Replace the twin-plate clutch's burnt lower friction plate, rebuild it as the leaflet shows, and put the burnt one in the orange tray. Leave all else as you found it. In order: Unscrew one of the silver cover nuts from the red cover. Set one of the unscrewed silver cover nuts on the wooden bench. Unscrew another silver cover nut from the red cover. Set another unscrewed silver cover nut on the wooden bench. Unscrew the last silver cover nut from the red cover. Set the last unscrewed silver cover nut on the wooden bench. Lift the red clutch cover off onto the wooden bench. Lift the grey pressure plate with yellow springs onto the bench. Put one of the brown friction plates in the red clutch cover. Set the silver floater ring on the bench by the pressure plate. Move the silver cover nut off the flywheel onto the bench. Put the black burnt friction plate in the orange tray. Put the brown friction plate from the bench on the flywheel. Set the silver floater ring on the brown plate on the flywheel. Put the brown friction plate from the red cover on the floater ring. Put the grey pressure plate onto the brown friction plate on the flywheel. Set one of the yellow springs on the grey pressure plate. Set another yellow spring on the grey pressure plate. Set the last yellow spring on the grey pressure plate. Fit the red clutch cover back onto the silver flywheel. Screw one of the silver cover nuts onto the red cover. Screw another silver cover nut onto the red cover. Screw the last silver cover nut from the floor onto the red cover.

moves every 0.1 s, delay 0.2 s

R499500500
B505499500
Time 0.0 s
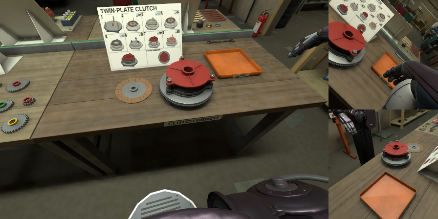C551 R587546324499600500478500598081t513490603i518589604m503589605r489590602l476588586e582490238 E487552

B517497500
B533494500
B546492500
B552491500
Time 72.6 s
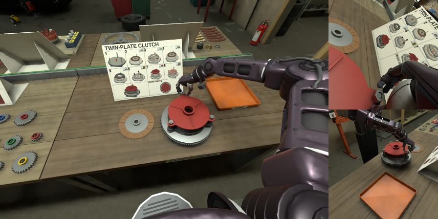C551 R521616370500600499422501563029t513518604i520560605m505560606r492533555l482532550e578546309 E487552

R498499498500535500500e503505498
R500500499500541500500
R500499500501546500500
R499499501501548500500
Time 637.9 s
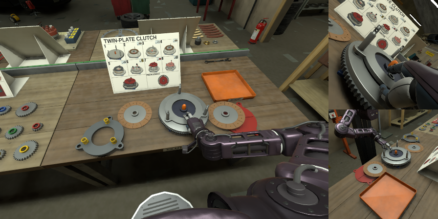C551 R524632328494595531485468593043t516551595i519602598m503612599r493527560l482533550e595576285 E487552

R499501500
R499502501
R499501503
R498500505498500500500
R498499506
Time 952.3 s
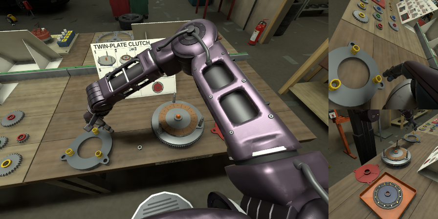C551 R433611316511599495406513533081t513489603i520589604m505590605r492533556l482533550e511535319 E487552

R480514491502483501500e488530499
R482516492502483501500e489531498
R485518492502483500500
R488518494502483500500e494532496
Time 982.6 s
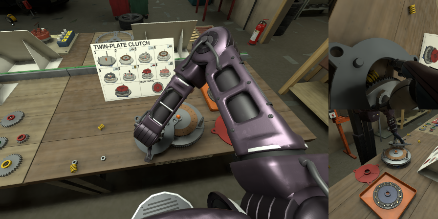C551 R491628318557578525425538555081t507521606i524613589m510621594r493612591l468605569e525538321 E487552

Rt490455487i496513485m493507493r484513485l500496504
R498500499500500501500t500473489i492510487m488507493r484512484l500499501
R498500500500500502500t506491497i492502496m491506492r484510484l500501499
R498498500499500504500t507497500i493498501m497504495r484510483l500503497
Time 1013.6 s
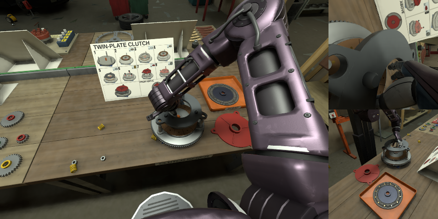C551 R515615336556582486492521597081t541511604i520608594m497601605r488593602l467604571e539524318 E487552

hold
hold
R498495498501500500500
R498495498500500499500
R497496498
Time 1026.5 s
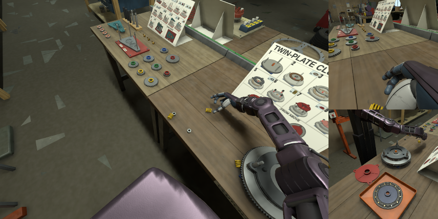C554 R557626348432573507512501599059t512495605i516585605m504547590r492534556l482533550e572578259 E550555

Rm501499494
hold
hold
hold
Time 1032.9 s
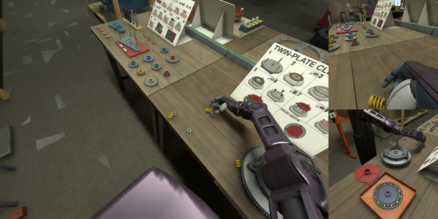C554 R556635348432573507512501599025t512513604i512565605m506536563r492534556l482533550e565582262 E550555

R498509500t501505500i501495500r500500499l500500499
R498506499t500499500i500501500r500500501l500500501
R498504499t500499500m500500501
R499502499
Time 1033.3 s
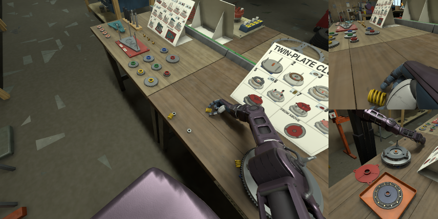C554 R556639348432573507512501599020t513516604i513562605m506536562r492534555l482533550e559582266 E550555

hold
hold
hold
hold
R500499501500502500500t500511500i500489500
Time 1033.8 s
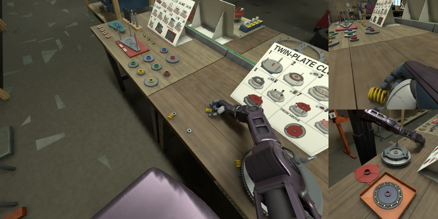C554 R556639348432573507512501599023t513515604i513564605m506536563r492534556l482533551e559582267 E550555

R500499502500503500500t500504500i500496500m500500499r500500499l500500499
R500500501500503500500t500503500i500497500
Rt500504500i500495500
Rt500504500i500495500
Rt500504500i500495500m500500501l501500500
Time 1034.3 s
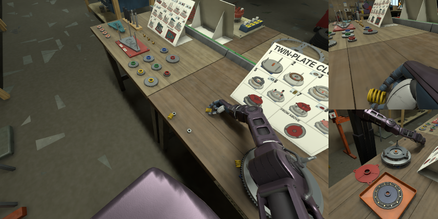C554 R556639349433573509515501599015t513520604i513558605m506536562r492534555l482533550e561583265 E550555

Rt500503499i501496499
Rt501509497i502490497m500500498r500500498l500500499
Rt501515496i502485495l500500498
Ri502486495m500500497r500500497
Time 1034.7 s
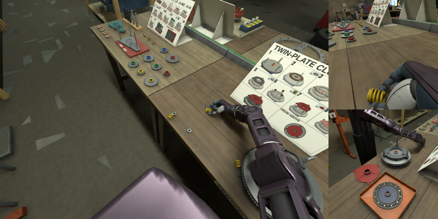C554 R556639349432573510515501599011t513522605i512555606m506536562r492534555l482533550e561583264 E550555

Rt501515496m500500497l501501498
R499498500r500500498l501501498
R499495499m500500497r500500498
R500492499r500500498l500500498
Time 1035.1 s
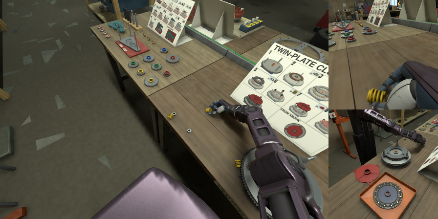C554 R556639349432573510515501599009t512523604i513553605m506537559r492534552l482533547e561583264 E550555

R500490499500500499500e515495492
R500489499500500498500t503516495m500500497r500500498l500500498
R499487498500499497500
R499486498500499497500
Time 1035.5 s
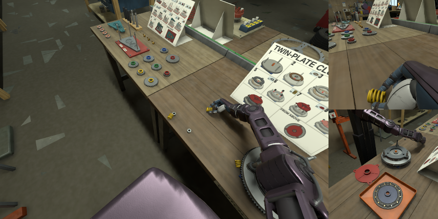C554 R556637349433573510515501599009t512523604i513553605m506537556r492534550l482534545e566582262 E550555

R499484498499499496500i502486496m500501499r500501499l500501499
R499488498499500496500
R499493499500500498500
hold
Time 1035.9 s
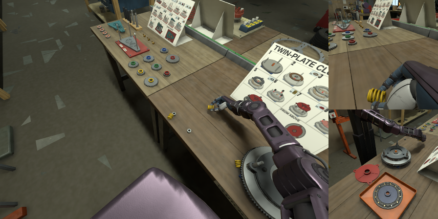C554 R556631348437577508514501599009t513524604i513554605m506537553r492534548l482534544e573578258 E550555

Rt502514496m500500499r500501499
hold
R499498500
R500492499500499497500
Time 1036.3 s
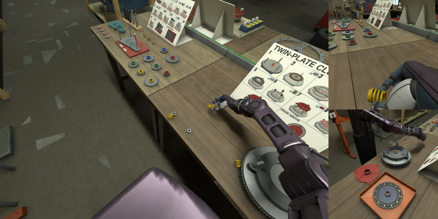C554 R556630348438578508514501599009t513524604i513554605m506538553r492535548l482535543e574577258 E550555

R501485498499499495500
R501481496499499493500
R502480495499499493500
R502479494499499492500e514471497
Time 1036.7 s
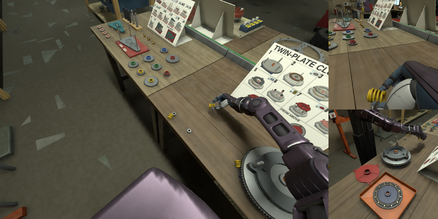C554 R557626348441580507513501599009t513524604i513554605m506537552r492535547l482535543e577572257 E550555

R504480493499499491500
R505480491499499490500
R507481488499499489500
R508482487499499489500
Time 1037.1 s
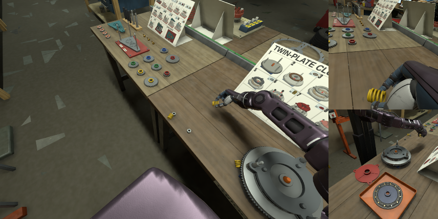C554 R559619345451587506512501599009t513524604i513554605m506537552r492535547l482535543e583561255 E550555

R509484485498499488500
R510487484498499488500
R512488482498499487500
R512490480498498486500
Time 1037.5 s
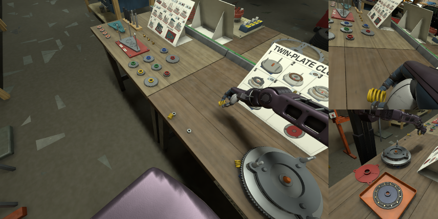C554 R563613340464593504511500599009t513524604i513554605m506537552r492535547l482535543e586551253 E550555

R513491479498498485500e505475488
R512493479499499485500e507483486
R513494479499499485500e508489485
R513494479498498484500e506488487
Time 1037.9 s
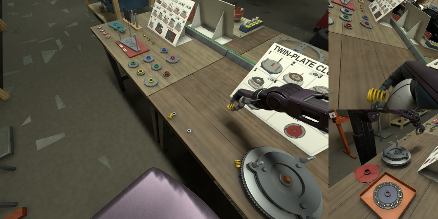C554 R569609332483598501510501600009t513524604i513554605m506537552r492535547l482535543e588538248 E550555

R513496479498498484500e504488489
R513496480499499484500
R513496479499499484500
R514497478498499484500
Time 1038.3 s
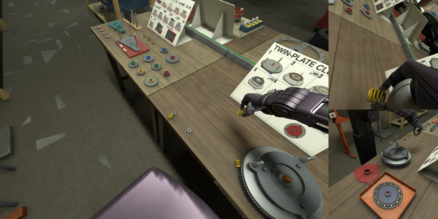C554 R576607323505600499508500600009t513524604i513553605m506537552r492535547l482535543e591533243 E550555

R514497478498499485500
R514497478499499485500
R514498478499499485500e503493489
R513498479499499485500
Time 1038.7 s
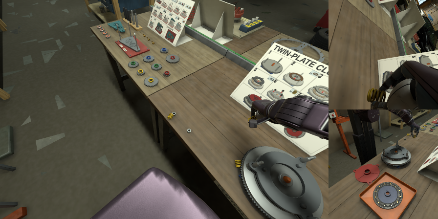C554 R583605313529596498506500600009t513524604i513553605m506537552r492535547l482535543e594530236 E550555

R512498480499499486500
R513499480499499487500e507504486
R514501479499498488500t500514496r499501499e509510483
R514501480499499488500e509510483
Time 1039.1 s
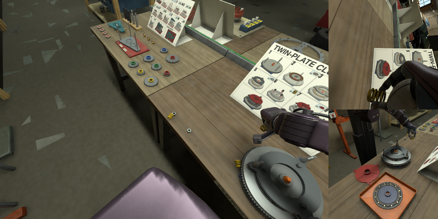C554 R590604305548588498505500600009t513524604i513553605m506537552r492535547l482535543e595529231 E550555

R514501481500499489500e508511483
R513501482500499490500e508513481
R513502482500499490500
R514501482499499491500
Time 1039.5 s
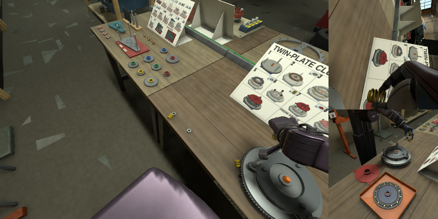C554 R597605296561579498503500600009t512524604i513553605m506537552r491536547l482535543e599534223 E550555

R514501482499499492500
R512500482500499493500e504508479
R512500483500500495500e505512476
R512500484500500497500e504510476
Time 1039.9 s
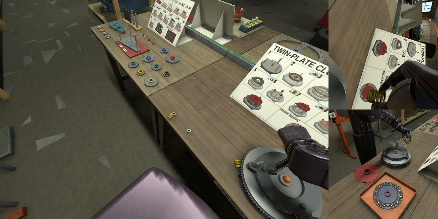C554 R602605290570572499501501600009t512524604i513553605m506537552r491536547l482535543e600536218 E550555

R512501485e503509476
R511504486e502513476
R511505488e501512479
R509507490e500513482
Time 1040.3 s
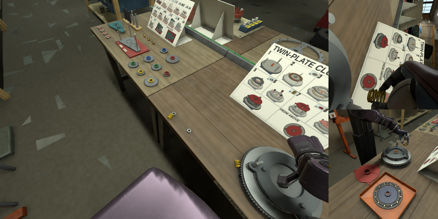C554 R608605283573568499501500600009t512524604i513553605m506537552r491536547l482535543e602540208 E550555

R507508492e500514485
R505509494e500513489
R505509496
R503511497
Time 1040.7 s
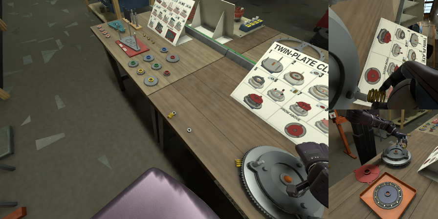C554 R612608278573568499501500600009t512524604i513553605m506537552r491536547l482535543e602546200 E550555

R501510498t502514496
R500508498
R500507498
hold
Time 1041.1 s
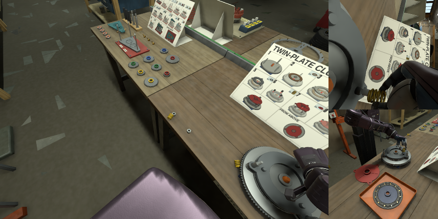C554 R614613277573568499501500600009t512524604i513553605m506537552r491536547l482535543e602549199 E550555

R499501500
hold
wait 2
R499500501
R499502502
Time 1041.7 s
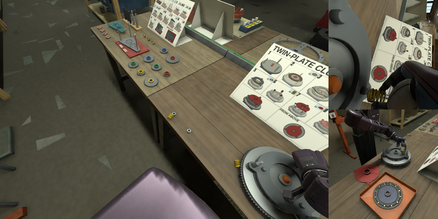C554 R614615276573568499501500600009t513524604i513553605m506537552r491536547l482535543e602550199 E550555

R500503503
R500503503
R500502502
R499502502
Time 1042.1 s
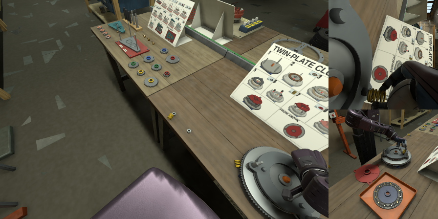C554 R614616277573568499501500600009t513524604i513553605m506537552r491536547l482535543e602551200 E550555

hold
hold
R499499500
hold
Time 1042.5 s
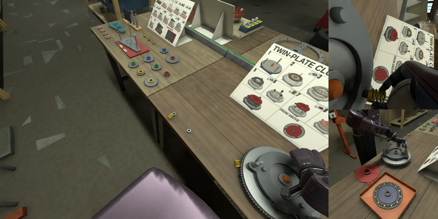C554 R614617278573568499501500600009t513524604i513553605m506537552r491536547l482535543e602551200 E550555

hold
R499500500
R499502500
R499503500
R499503500
R499503500
R499503500
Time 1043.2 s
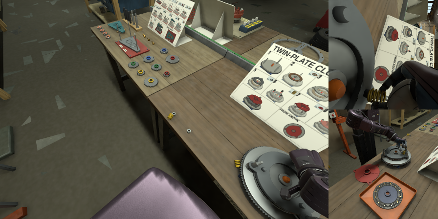C554 R615618277573568499501500600009t513524604i513553605m506537552r491536547l482535543e602552200 E550555

R499502500
R498501500
R498501500
hold
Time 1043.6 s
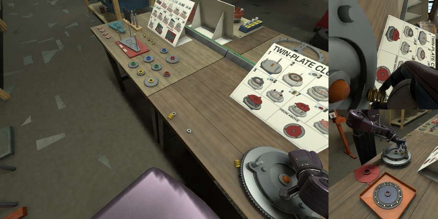C554 R615619277573568499501500600009t513524604i513553605m506537552r491536547l482535543e602553200 E550555

hold
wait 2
R499500501
hold
hold
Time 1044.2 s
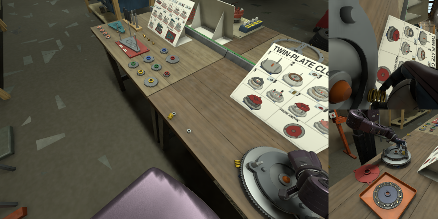C554 R614619277573568499501500600009t513524604i513553605m506537552r491536547l482535543e602553200 E550555

hold
Rt501507498i501493498
Rt501500500i500499500
Rt500498500i500502500
Rt500496500i500504500
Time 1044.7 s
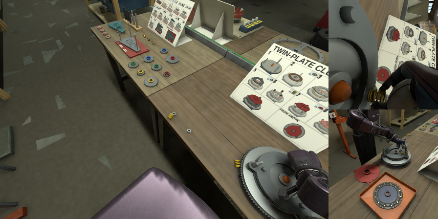C554 R614619277573568499501500600010t513523604i513554605m506537552r491536547l482535543e602553200 E550555

Rt499493500i500509500m500499502r500500501l500500501
Rm500499506r501497503l500499503
Rt500497500i500504500m500498506r500498505
Rm499499506r500499503l501498504
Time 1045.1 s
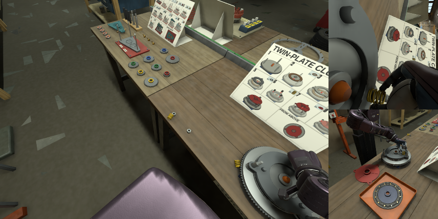C554 R614619277573568499501500600016t513519604i513558606m506537553r491536547l482535543e602553200 E550555

Rm499501505r500500502l500500503
Rr500501503
Rm500501501l500500501
Rm500500501r500500503l501499502
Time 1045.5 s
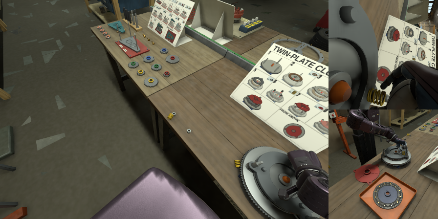C554 R614619277573568499501500600021t513516604i513563606m505536561r492534552l482533548e602553200 E550555

hold
hold
R498496501t500495500i500505500
R497492501
R496489501
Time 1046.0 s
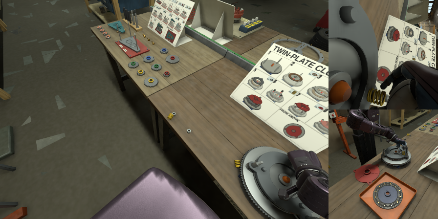C554 R614619277573568499501500600021t513516604i513563606m505536562r492534555l482533550e602553200 E550555

R496487500
R495486501e501489501
R494486502
R495490503
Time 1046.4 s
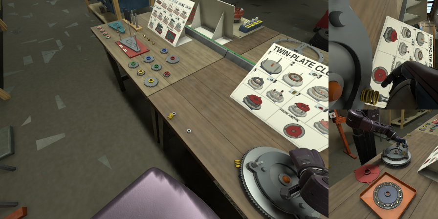C554 R613615278573568499501500600028t512511604i513567606m505536562r492534555l482533550e602551200 E550555

hold
hold
hold
hold
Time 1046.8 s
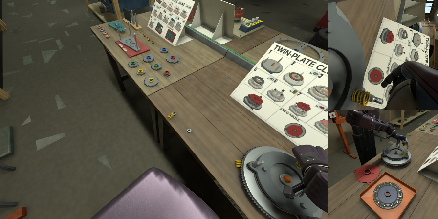C554 R612611278573568499501500600028t512511604i513567606m505536562r492534555l482533550e602547201 E550555

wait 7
R498498501
R494494503
R489489506
R484488509
R482489512500499500500
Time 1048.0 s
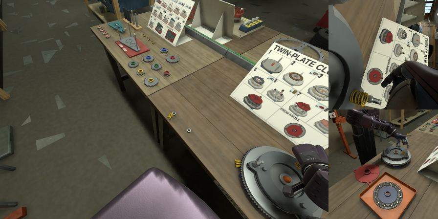C554 R610608279573568499501500600028t512511604i513567606m505536562r492534555l482533550e602546202 E550555

R480493514500497500500
R479496516500495499500
R478500516500492499500
R477501516500490499500
